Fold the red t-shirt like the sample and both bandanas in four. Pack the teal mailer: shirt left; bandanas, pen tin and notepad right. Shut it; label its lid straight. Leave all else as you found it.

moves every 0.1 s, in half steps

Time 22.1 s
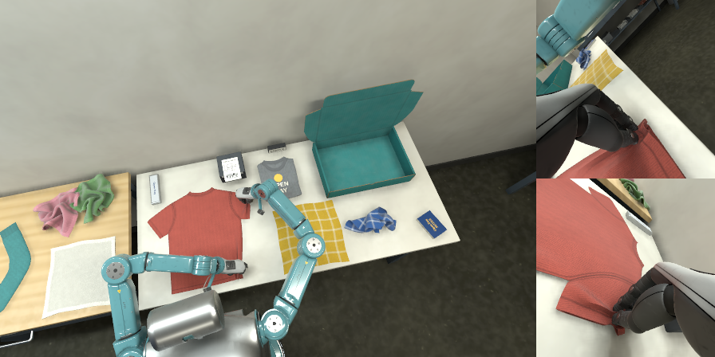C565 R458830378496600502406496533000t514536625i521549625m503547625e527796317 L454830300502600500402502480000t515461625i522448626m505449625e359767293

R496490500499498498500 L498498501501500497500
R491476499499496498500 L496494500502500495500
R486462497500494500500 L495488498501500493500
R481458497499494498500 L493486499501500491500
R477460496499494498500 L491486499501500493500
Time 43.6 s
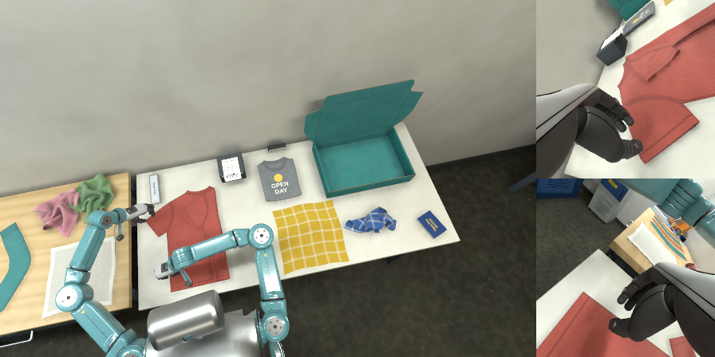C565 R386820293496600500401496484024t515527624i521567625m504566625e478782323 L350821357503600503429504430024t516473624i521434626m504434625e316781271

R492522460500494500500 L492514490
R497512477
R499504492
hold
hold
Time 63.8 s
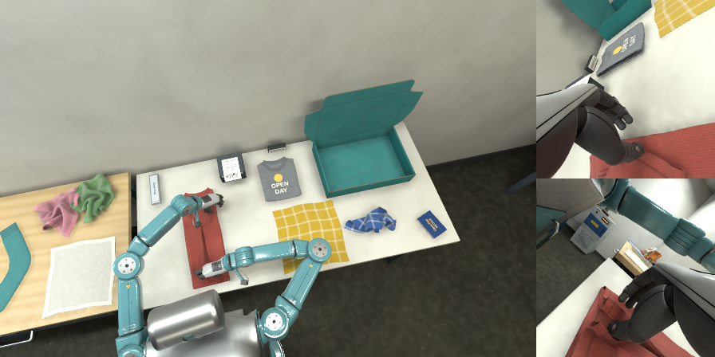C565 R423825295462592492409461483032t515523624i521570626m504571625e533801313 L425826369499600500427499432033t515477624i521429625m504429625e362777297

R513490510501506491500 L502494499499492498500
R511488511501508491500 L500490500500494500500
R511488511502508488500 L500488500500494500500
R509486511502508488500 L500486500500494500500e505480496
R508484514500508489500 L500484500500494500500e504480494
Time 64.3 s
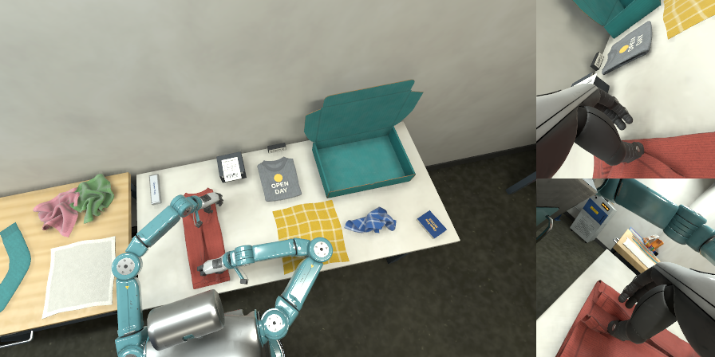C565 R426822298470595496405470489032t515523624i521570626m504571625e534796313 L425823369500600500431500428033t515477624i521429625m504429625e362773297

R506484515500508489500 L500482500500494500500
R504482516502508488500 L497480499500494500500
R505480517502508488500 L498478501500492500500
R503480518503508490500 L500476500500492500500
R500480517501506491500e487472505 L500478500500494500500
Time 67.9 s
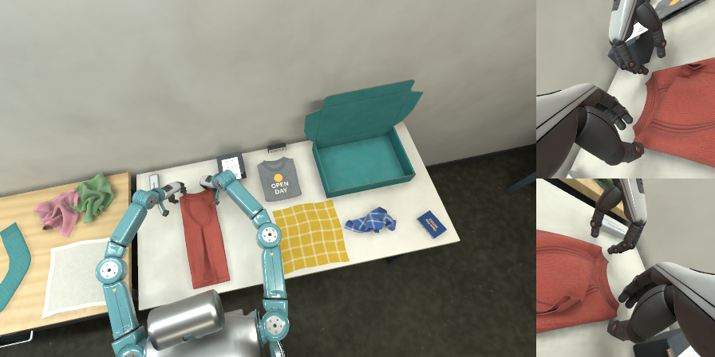C565 R419823390497600502414497550032t515523624i521570626m504571625e487787325 L383823382502600502450503414033t515477624i521429625m504429625e347778293

R497502499 L498502501
R497510497 L500510500
R496518495 L502518499
R496522495 L502522499
R496522495 L501522497
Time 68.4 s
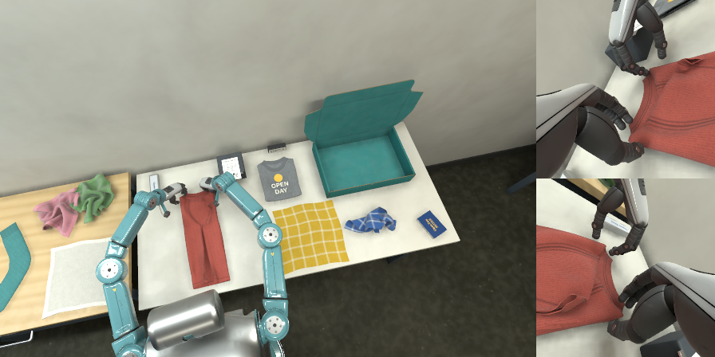C565 R418827389497600502414497550032t515523624i521570626m504571625e488788325 L383827382502600502450503414033t515477624i521429625m504429625e346779293

R496522495 L501522497
R498522494 L502522499e499500498
L502514499e500498500
hold
R498500501
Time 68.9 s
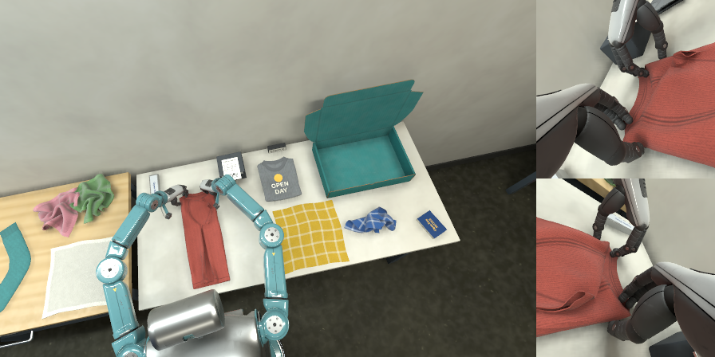C565 R418830389497600502414497550032t515523624i521570626m504571625e489791325 L383830382502600502450503414033t515477624i521429625m504429625e345780293

hold
L500500500
R500502500 L500504500
R500506500 L500506500
R500508500 L500506500
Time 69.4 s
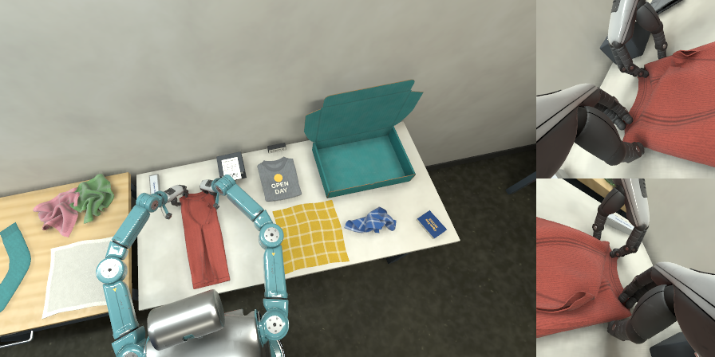C565 R417831389497600502414497550032t515523624i521570626m504571625e489791325 L383831382502600503450503414033t515477624i521429625m504429625e345780293

R500508500 L500506500
R500510500 L500508500
hold
hold
Rt501500500i501500500 Li500501500
L498510501
Rm500499500
Li501501500m500501500
Lt499499500
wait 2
Rt501504500i500495500m500495500 L501508502t499496500i500505500m500505500
R499510503
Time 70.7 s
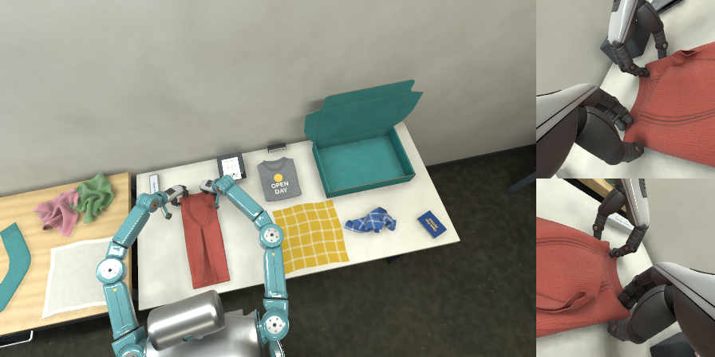C565 R417831389497600502414496550029t515524624i522568626m504568625e489791325 L383831382502600503450503414029t515476624i522432625m504432625e345781293

R497510503i500494500m500495500 L501508504t500495500m500505500
Rt500505500i500494500m500495500 L501510504t500496500i499505500m500505500
R496510501i500494500m500495500 L501510504t500496500i499505500m500505500
Rt500504500i500494500m500495500 Lt500496500i500505500m500505500
R497510503t500505500i500494500m500495500 L499510503t500495500i500505500m500505500
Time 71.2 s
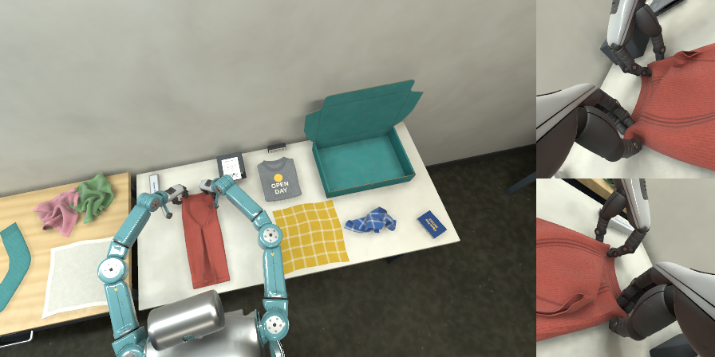C565 R417831389497600502414496550017t515528624i522560626m504561625e488791325 L384831383502600503450504414017t515471624i521438626m504440625e346781294

Rt500505500i500494500m500495500 L500510504t500495500i500505500m500505500
R499510503t500505500i499493500m500495500 Lt500495500i500506500m500505500
R499510503t500505500i500493500m500495500 L501510502t500495500i500506500m500506500
Rt500505500i500492499m500495500 L501510502t500495500i500506500m500506500
R501512502t500505500i500492498m500494500 L501510504t500494500i500507500m500506500
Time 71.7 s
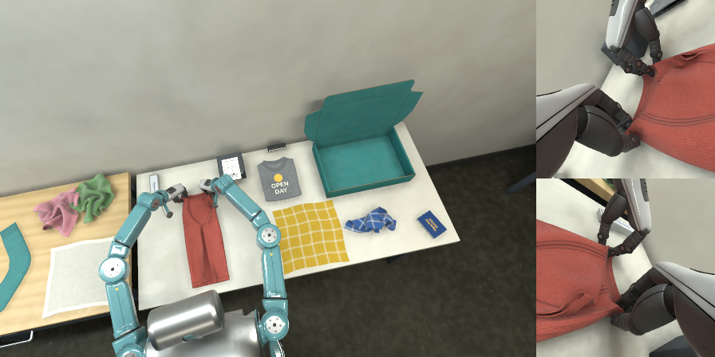C565 R416831389496600502414496550003t515535625i522552626m504554626e486791325 L384831383502600503450504414004t515465625i521445626m504447626e347781294

R501510502t500506500m500494500 Lt500494500i500507499m500506500
Rt500507500i499497499m500494500 Lt500493499i500507498m500506499
Rt500506498i499495498m500497498 Lt500493499
Rt501514495i499490496m500495497 Lt501489497i499507498m500504498
R501512502t501520493i498486494m500492496 Lt501483495i498510496m500505497
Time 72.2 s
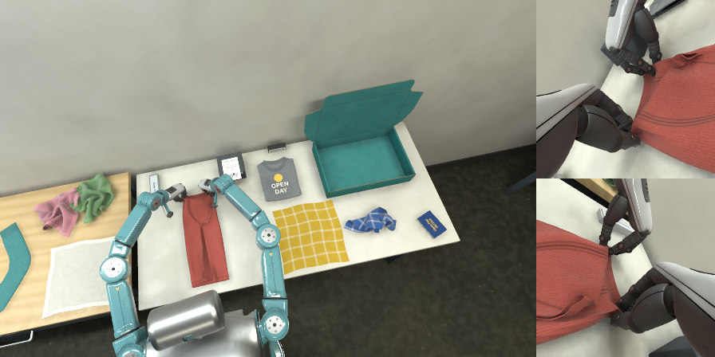C565 R415831390497600502414496550001t515534625i522549625m504551626e486791325 L384830384502600503450504414000t515464626i522448626m504450626e348781294

Rt502522492i498486494 Lt502479492i498514495m500507496
L498510501
hold
hold
hold
R504500500502502499500 L498498501503500501500
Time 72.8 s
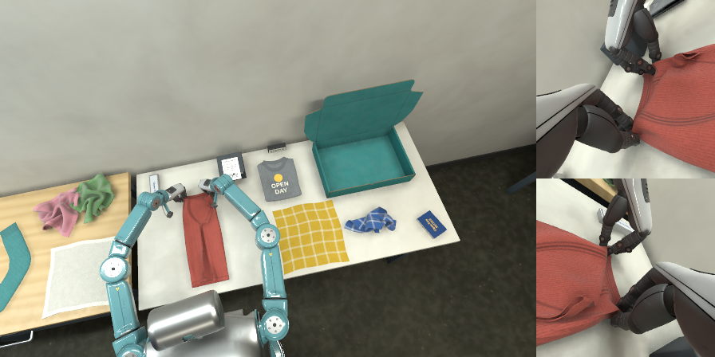C565 R415830389497600502414496550001t515534625i520549625m503550626e485791325 L384831383502600503450503414000t515463625i522449626m503452625e348781294

R504488500504502500500 L499486498508500503500
R506470498510500503500 L500468494512500504500
R504454494515500505500 L500452489515500505500
R505448491519500505500 L502448484517500506500
R506448487521500504500 L503448481519500505500e473450470
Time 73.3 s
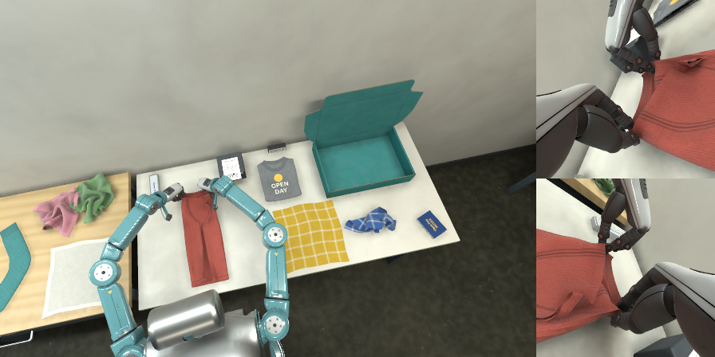C565 R416822389495599513414489550001t514534625i520549625m503551627e493788325 L384822382498599514449511414000t516462625i522449626m503452625e342774290

R507448480522500506500 L504448477521500504500
R508450473522500506500 L504448473524500505500
R510454472524500505500e552476490 L506454472524500505500
R509454468522498506500 L507454469522500506500
R510454466522498506500 L507456465519502505500
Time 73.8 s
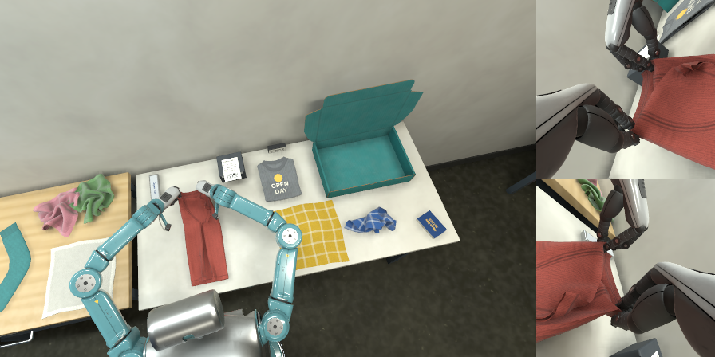C565 R418808383489593534415474546001t514534625i520549625m503551627e507782323 L385808376493593535449526418000t516462625i522449626m503452625e335760280

R510460466519500505500 L509460464519502505500
R509462464519500505500 L508462462519500505500e475486469
R512462461519500505500 L510462459519500505500
R511464459517500504500 L510466459517500504500
R510468459517500504500 L511468459517500504500
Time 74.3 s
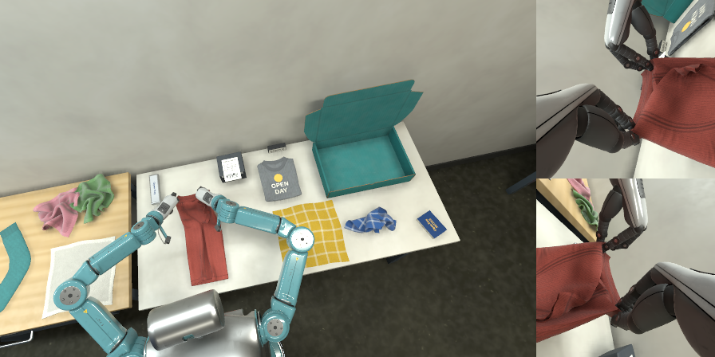C565 R421797373485585550417462540001t514534625i520549625m503551627e517779320 L388797366489585551447538425000t516462625i522449626m503452625e329756272

R508476467514500503500 L508476467514500503500
R507484475510500503500e518490491 L505484476510500503500
R504492488e510490494 L504492488
Re504498499 L502498495501500502500
R500502500500500500500
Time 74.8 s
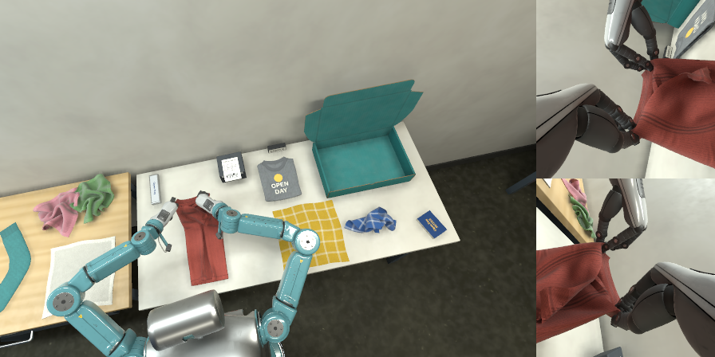C565 R422793368483581557417457537001t514534625i520549625m503551627e521778318 L389793360487581558446543428000t516462625i522449626m503452625e326755269

hold
hold
hold
hold
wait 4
B494500501
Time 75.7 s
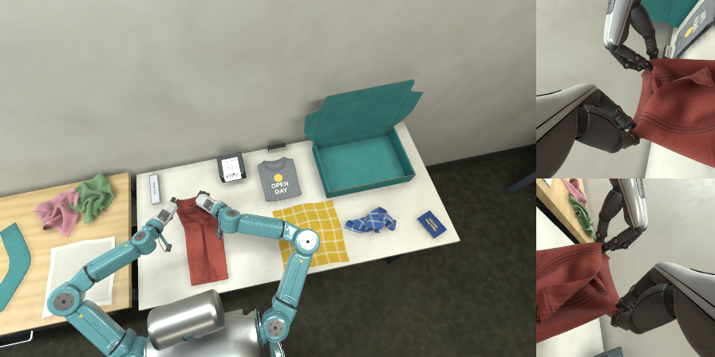C565 R422793368483581557417457537001t514534625i520549625m503551627e521778318 L389793360487581557446543428000t516462625i522449626m503452625e326755269

B482499501
B468499500
B456498499
B447498500
B442497500
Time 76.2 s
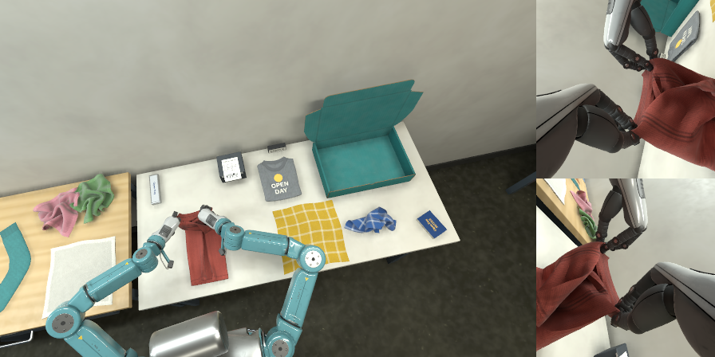C565 R427793350483581557417457537001t514534625i520549625m503551627e525778300 L394793342487581557446543428000t516462625i522449626m503452625e331755250

B441497500
B442498500
B447498500
L498500501 B455498500
B466498500
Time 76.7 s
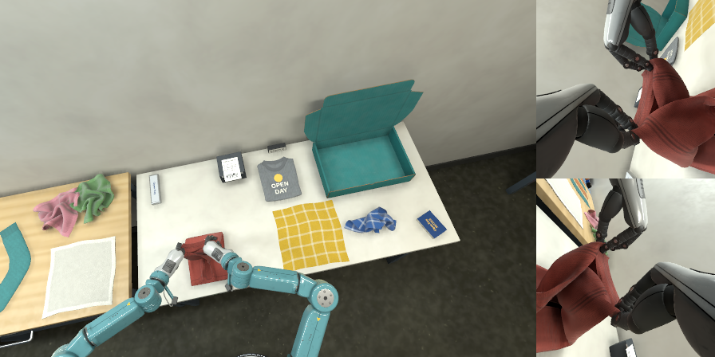C565 R435793319483580557417457536001t514534625i520549625m503551627e533778270 L402793312487581558446543428000t516462625i522449626m503452625e339755220

B479499500
B492500500
hold
hold
hold
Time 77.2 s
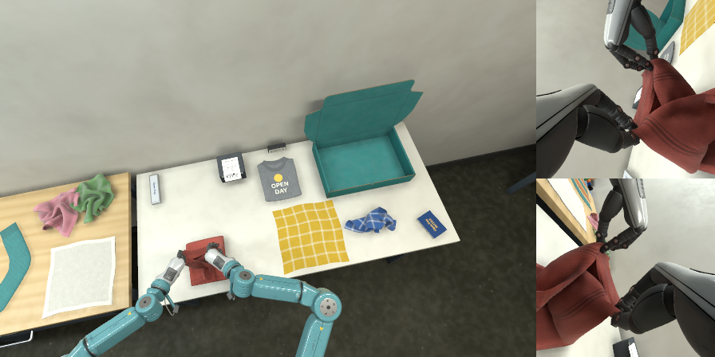C565 R436793315483581557417457537001t514534625i520549625m503551627e534778265 L403793307487581557446543428000t516462625i522449626m503452625e340756215

hold
hold
hold
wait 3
R499500503 L499500503
R498496512 L498496512
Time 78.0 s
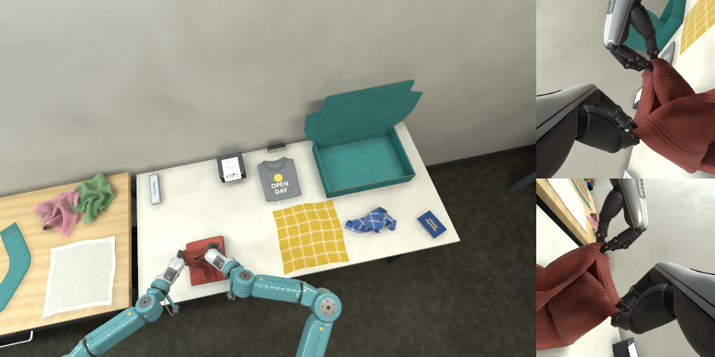C565 R436793315483581557417457537001t514534625i520549625m503551627e534778265 L403793307487581557446543428000t516462625i522449626m503452625e340755215

R495492526 L495492526
R491490542 L490490541501500497500
R489488552502500499500 L487490553
R487492559 L485492560
R486494562502500499500 L487494564502502499500e526504526
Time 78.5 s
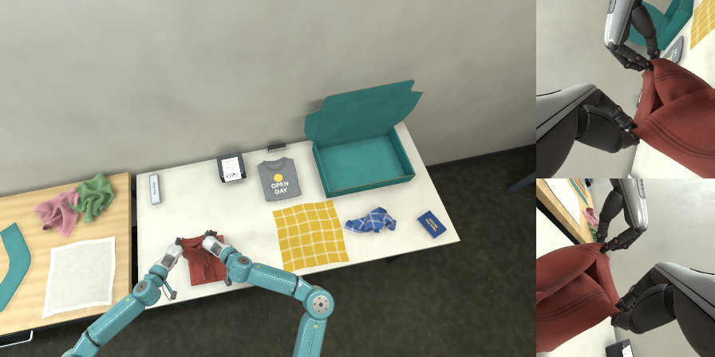C565 R433791328484580557417457536001t514534625i520549625m503551627e528778267 L400791320488581558446544428000t516462625i522449626m503452625e344756220

R485498564 L487496564e531502529
R485500564 L485502564e530506527
R488506565 L485508564
R486512566 L485512564
R485516564 L487516564
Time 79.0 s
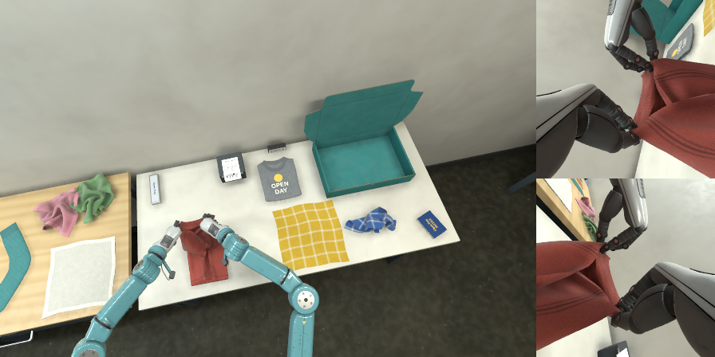C565 R429792345484581557417458536001t514534625i520549625m503551627e517779270 L396792337489581558446544428000t516462625i522449626m503452625e353759228

R485520560 L486520562
R488526556 L486526557
R489532554 L488530555
R490536549 L488534550502500499500
R489540543 L489540543
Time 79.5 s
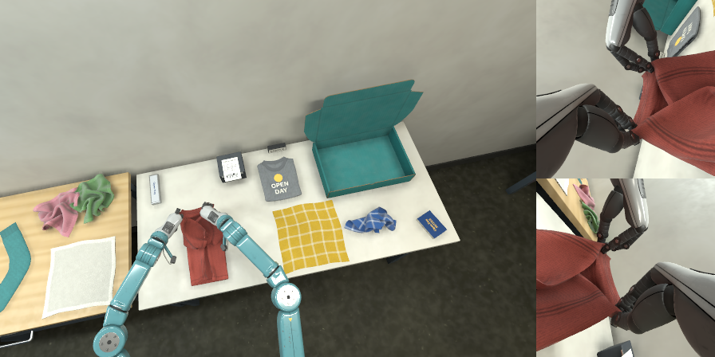C565 R426800359484580557417457536001t514534625i520549625m503551627e502785272 L393800352490581558446544429000t516462625i522449626m503452625e361772238

R492536533 L491538532
R496528521 L494528522
R498514512 L496514512
R500504504 L500506504500500500500
hold
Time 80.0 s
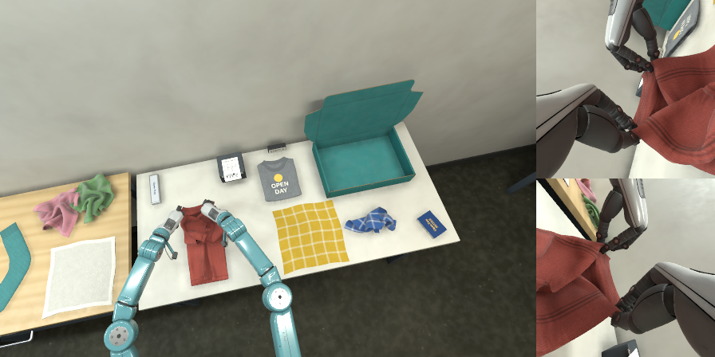C565 R425805363484580557417457536001t514534625i520549625m503551627e494788271 L392806356490581558446545429000t516462625i522449626m503452625e365780242

hold
R500500500
hold
R500498500 L500498500
R501498502 L501498502
R501498502 L501498502
hold
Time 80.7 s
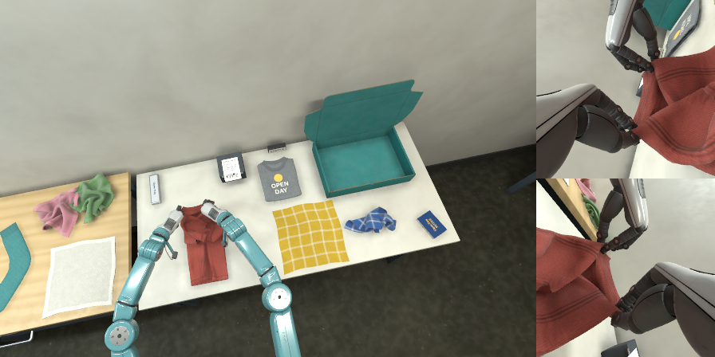C565 R425805363484580557417457536001t514534625i520549625m503551627e494788271 L392805356489580558446545429000t516462625i522449626m503452625e366780242

hold
R501490493 L503490492
R504478483 L504480483
R508466471e544474502 L506466472e475452480
R509464464 L508462462
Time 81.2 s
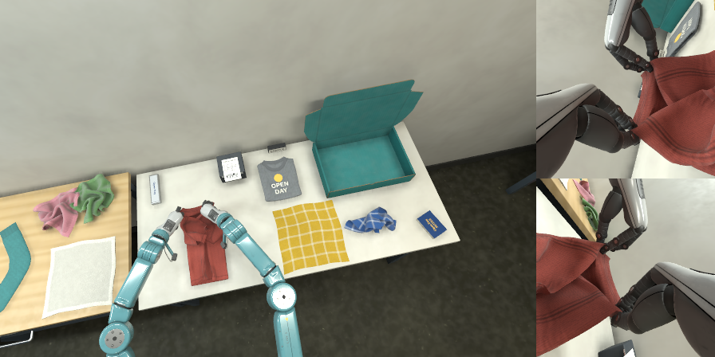C565 R426801360484580558417457536001t514534625i520549625m503551627e500785271 L393801353489580559446545429000t516462625i522449626m503452625e363775240

R510468455 L510466455
R512478450502500499500 L510478451500500500500
R513486447504500500500 L511488446503500501500
R514490443505500502500 L513492441505500502500
R514494438505500502500 L514494438505500502500
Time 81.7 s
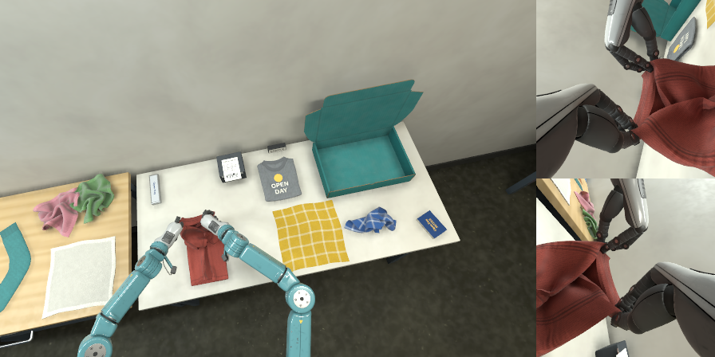C565 R429795347484578560417456535001t514534625i520549625m503551627e516781270 L396795339488579561445546430000t516462625i522449626m503452625e354761230

R514496438505500502500e556492488 L514496438506500500500
R514496438504500500500e549496489 L514498438506500500500
R513500441506498500500e544508491 L512500439507500501500
R514508443512498502500e542520492 L514506443510500504500
R514516443517500504500e541526490 L514516445515500505500
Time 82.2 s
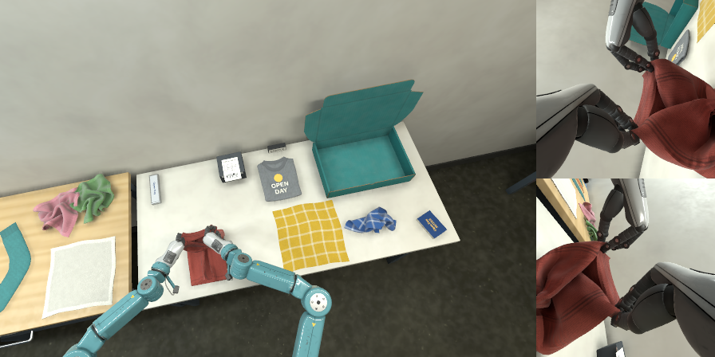C565 R433795331482573566418452531001t514534625i520549625m503551627e529782268 L400795323487574567445550434000t516462625i522449626m503452625e342763223

R512526444517500504500 L512526445519500503500
R511536448517500504500 L511536446519500503500
R510542451519500503500 L510542451519500505500
R511542452519500505500 L511542452519500505500e480548497
R510544455521500504500 L510544455521500504500e485546500
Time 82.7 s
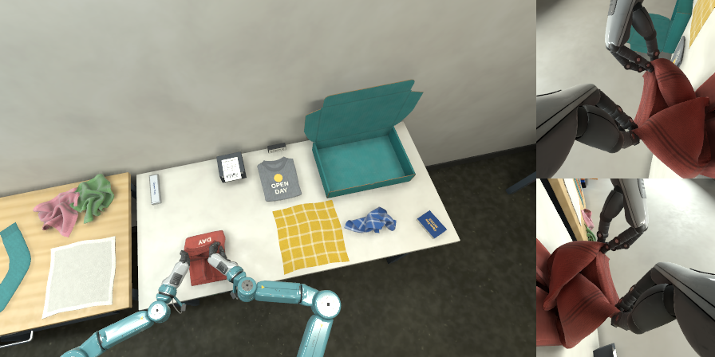C565 R436804317480560577420444522001t514534625i520549625m503551627e537795265 L403804310485560578443559443000t516462625i522449626m503452625e334776221

R510548459524500505500 L509548458522500506500
R510550461524500505500 L510552461522500506500
R509552464524500505500 L509554464524500505500
R507552469523500504500e510560481 L507554469524500505500
R507552474521500504500e507556480 L507550474521500504500
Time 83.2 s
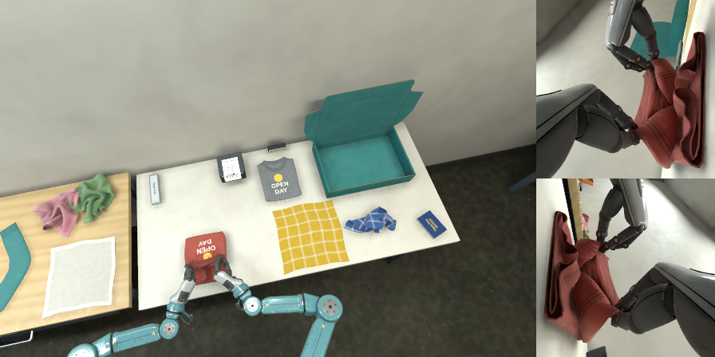C565 R438816307477541588423437509001t514534625i520549625m503551627e541812261 L405816300482542589440567457000t516462625i522448626m503453625e332792222

R505542481519500505500e505546481 L505542481517500504500
R503532486514500503500e502536484 L503532486514500503500
R500516494t503522493 L501516493
R499506498 L500506500503500501500
L501500502
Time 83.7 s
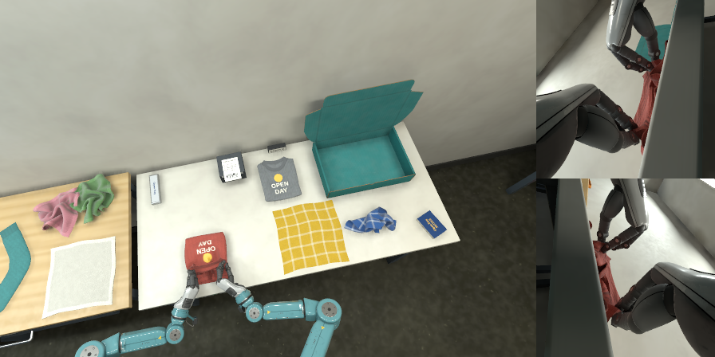C565 R439823304476532592424435503001t514534625i520548625m503551627e542820258 L406823297481532593438570464000t515462625i522448626m503452625e333800222

hold
hold
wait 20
R500502496503500501500 L500502496503500501500
R503502490505500502500 L503504490
R503506486507500501500 L503506486505500502500
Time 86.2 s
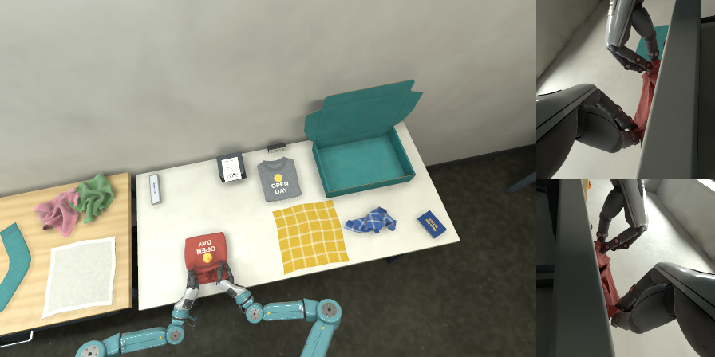C565 R439823303476530592425434502001t514534626i520548625m503551627e542821257 L406823296481531593438570464000t515462625i522448626m503452625e333800222

R506508483507500501500 L503506481509500501500
R505508481510500503500 L504508479510500503500
R505508481510500503500 L504508479510500503500e503510501
R504506483507500501500 L504506483507500501500
R502504488504500500500 L503504490504500500500
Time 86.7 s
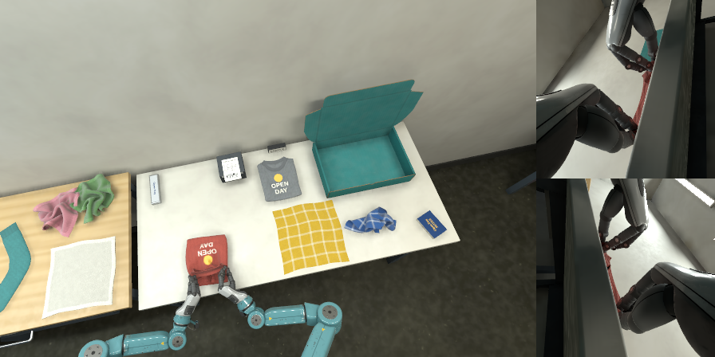C565 R440824299476523594426433497000t514534626i520548625m503551627e543825255 L407824291481523595437571470000t515462625i522448626m503453625e334804222

L502504495503500501500
R501502497
hold
R500500500
hold
Ri499488495
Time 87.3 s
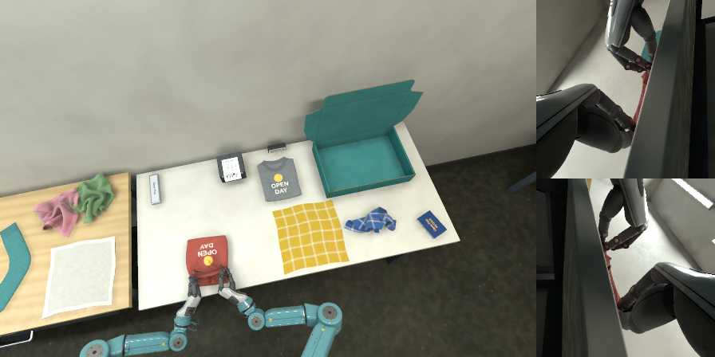C565 R440825298476522594426433496000t514534626i520548625m503551627e543825254 L407825290481522596436571471000t515462625i522448626m503453625e334804222

R504496499t502515495i500496498m501498497 L497496497t501489496i498506497m501498499
R509494494t502501498i501510501m501511500 L495494493t500503499i499493500m500488501
R514492492497500499500t501491499i501518501m501516499 L490490487496500500500t500513499i499486500m500484500
R518490491493500499500t501488499i500518500 L487490484490500497500t500516500i499483500m501480501
R520488492488500498500t500488500i500515499m500512499 L483490485488500496500i499486499m501487500
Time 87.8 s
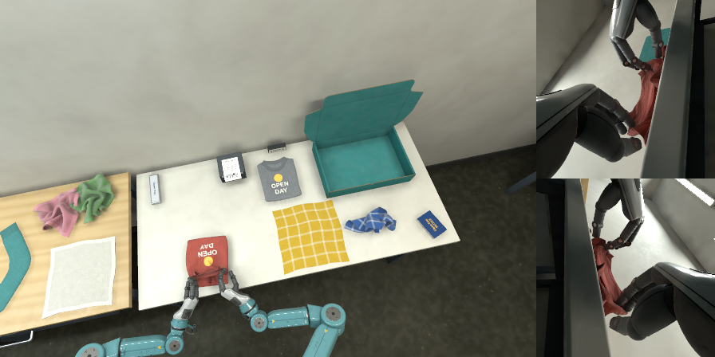C565 R443823296476525594425433499023t515527624i521566626m504566626e546823253 L405823288481526595437571468024t515473624i521434626m504434626e331803220

R522488495483500496500t500495500i500506499m500505499 L484490487483500496500t500506500i500494499
R521488498479500496500 L485488489479500496500
R519486499476500495500 L483486490476500495500e480462478
R518486501476500495500 L484484492476500495500e483458479
R516484502474500495500 L485484495476500495500
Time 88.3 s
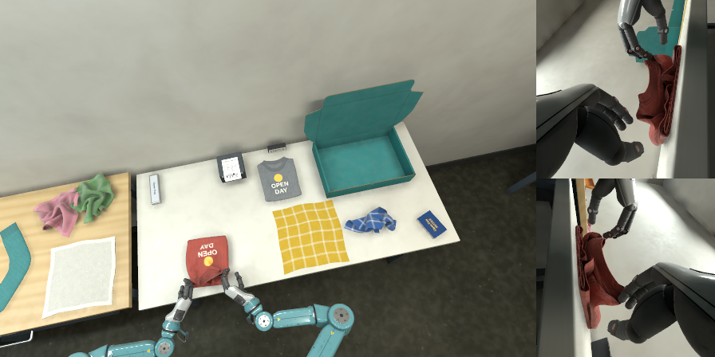C565 R449820296477545587423438512030t515524624i521570625m504569625e552815253 L401820285483545587440566454031t515476624i521430625m504430625e326794214

R514484503474500493500 L486484497476500495500
R512484504475500493500e507450506 L486484497474500495500
R512484504476500495500 L487484499474500493500
R510482503474500495500 L488482503474500493500
R509482505474500493500 L490482502476500495500
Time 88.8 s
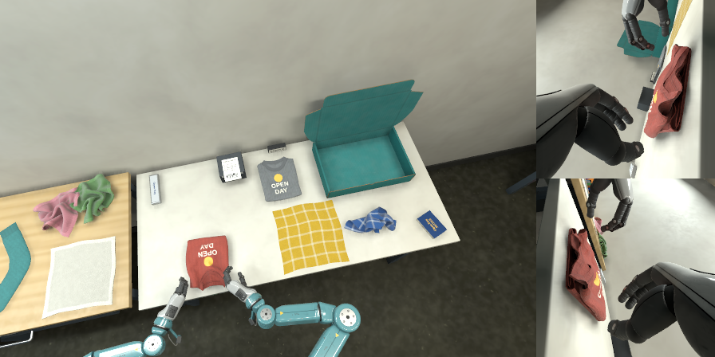C565 R452816296480564574419446525030t515524624i521570625m504569625e554803254 L397817284486565575443556440031t515476624i521430625m504430625e323785208

R509482505474500493500 L490480502476500495500
R509480505474500495500 L490480502474500495500
R509480505474500495500 L490480502474500493500e501452482
R507480506476500495500 L492480501476500495500e504456488
R505480507478500494500 L494480502478500494500
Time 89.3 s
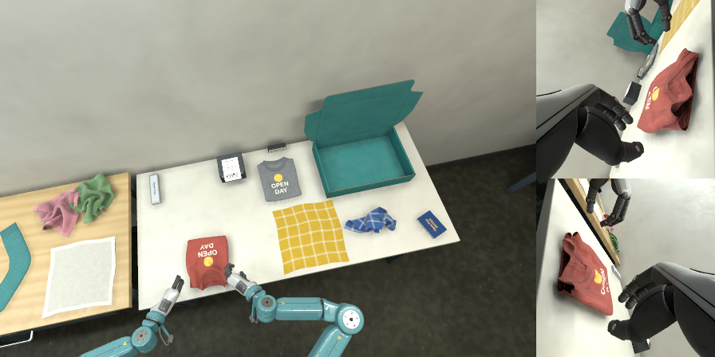C565 R454812297484580558417458536030t515524624i521570625m504569625e554793255 L395812284489581558446544429031t515476624i521430625m504430625e323774204

R502484506481500495500 L496486501481500495500
R501490504486500497500 L496490501486500497500
R501494502 L498494501
hold
hold
hold
